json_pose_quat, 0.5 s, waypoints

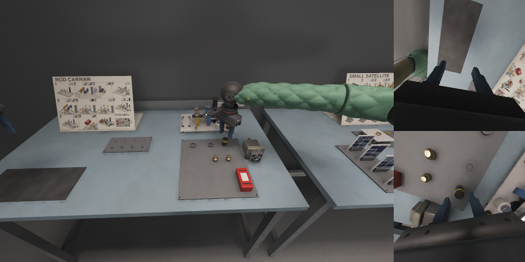R 716 -138 77, 0 0 -100, 79 61 0, 44. L 527 638 215, 0 0 -100, 100 6 0, 62. Base. Head 0 38. Camera 146 4 539, 79 0 -62, 0 -100 0
{"right": {"position": [0.716, -0.138, 0.077], "rotation": [0.003, 0.442, 0.897, 0.000], "gripper": 0.044}, "left": {"position": [0.527, 0.638, 0.215], "rotation": [0.002, 0.686, 0.727, -0.001], "gripper": 0.062}, "base": [0.000, 0.000, 0.000], "head": [-0.003, 0.658]}

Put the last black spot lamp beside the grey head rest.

{"right": {"position": [0.716, -0.140, 0.045], "rotation": [0.000, 0.442, 0.897, 0.002]}}
